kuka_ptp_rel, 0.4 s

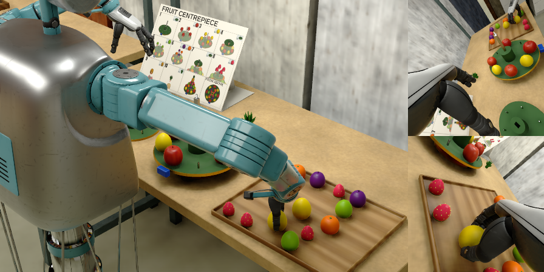R joints 88 88 -129 103 119 -15 -54, 348 -424 897, 0 0 -100, 80 60 0, 42, tips 15 17 124, 21 73 125, 4 74 125. L joints 63 58 -44 108 90 -77 -15, 459 240 1142, 0 0 -100, -53 85 0, 96, tips 15 12 123, 21 -106 124, 4 -106 125. Torso joints 405. Base. Camera -697 -1176 1897, 62 60 -51, 69 -73 -2

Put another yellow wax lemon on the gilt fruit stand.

R: PTP_REL {A1 3.28, A2 5.36, A3 4.46, A4 4.67, A5 -11.34, A6 -7.54, A7 10.87}
R: GRIP(27.2)
R: SET_thumb({thumb_x -0.8, thumb_y -6.5, thumb_z 2.3})
R: SET_index({index_x -0.2, index_y 4.4, index_z 1.2})
R: SET_middle({middle_x -0.5, middle_y 2.4, middle_z 0.9})
